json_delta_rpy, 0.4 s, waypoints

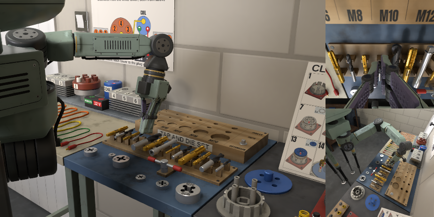R 671 108 57, -27 0 -96, 0 -100 -1, 4. Base. Camera -41 -521 416, 75 59 -30, 62 -78 1

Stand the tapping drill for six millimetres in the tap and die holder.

{"arm": {"position": {"x": 13.5, "y": 11.3, "z": 48.9}, "rotation": {"roll": -0.5, "pitch": -18.1, "yaw": 0.0}, "grip": 0.00}, "base": {"forward": -0.1, "left": 0.0, "turn_left": 0.0}}
